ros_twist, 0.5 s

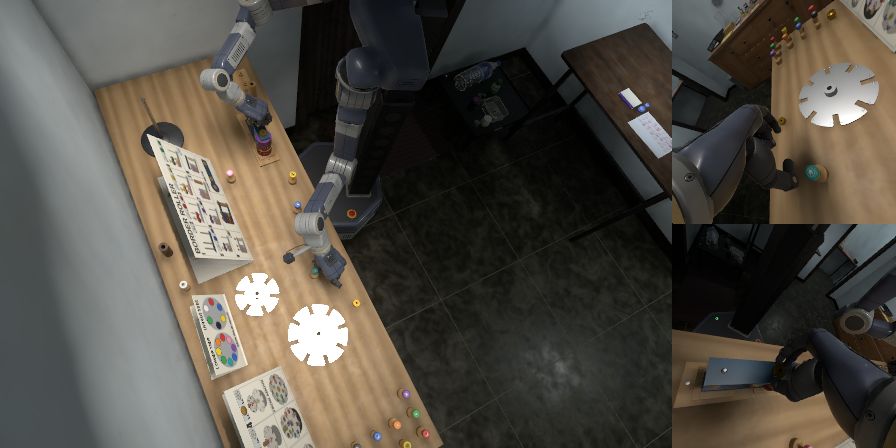R 368 100 142, 0 1 -100, -100 9 0, 22, tips 16 28 124, 24 65 126, 7 65 126, -10 40 58, -22 41 52. L 153 651 111, 0 0 -100, 64 -77 0, 28, tips 16 -17 107, 16 -77 108, 6 -43 74, -10 -40 66, -21 -39 59. Base. Camera 304 948 1393, -14 -34 -93, -99 6 13

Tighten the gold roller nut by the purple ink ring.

right_twist: {linear: {x: -0.001, y: 0.001, z: 0.004}, angular: {x: 0.00, y: 0.00, z: 1.64}}
right_gripper: {position: 0.032}
right_thumb: {thumb_x: -0.002, thumb_y: -0.006, thumb_z: 0.000}
right_index: {index_x: -0.002, index_y: 0.010, index_z: 0.000}
right_middle: {middle_x: 0.000, middle_y: 0.007, middle_z: 0.000}
right_ring: {ring_x: -0.002, ring_y: 0.000, ring_z: 0.013}
right_little: {little_x: 0.002, little_y: -0.002, little_z: 0.010}
left_twist: {linear: {x: 0.000, y: 0.000, z: 0.000}, angular: {x: 0.00, y: 0.00, z: 0.00}}
left_gripper: {position: 0.028}
left_thumb: {thumb_x: 0.000, thumb_y: 0.000, thumb_z: 0.000}
left_index: {index_x: 0.000, index_y: 0.000, index_z: 0.000}
left_middle: {middle_x: 0.000, middle_y: 0.000, middle_z: 0.000}
left_ring: {ring_x: 0.000, ring_y: 0.000, ring_z: 0.000}
left_little: {little_x: 0.000, little_y: 0.000, little_z: 0.000}
cmd_vel: {linear: {x: 0.000, y: 0.000}, angular: {z: 0.000}}
